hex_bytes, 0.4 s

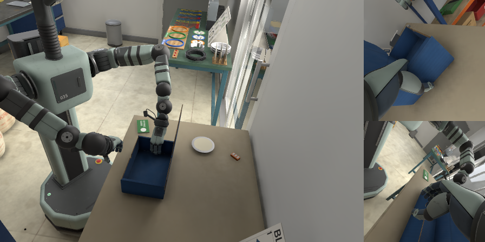R -204 685 625, 2 100 9, 20 -9 97, 40, tips 13 12 104, 18 65 105, 3 66 105, -11 66 102. L -50 789 765, 0 100 0, 16 0 99, 8, tips 13 -27 105, 18 -48 104, 3 -48 104, -10 -47 103. Base. Camera 1628, 6 62 78, 100 -9 0

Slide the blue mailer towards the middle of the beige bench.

8008008008008008007F7800800800800800800800800800800800800800800800800800800B3F8008808027FD76A80F7FF77F80B7FF7807FB800800800
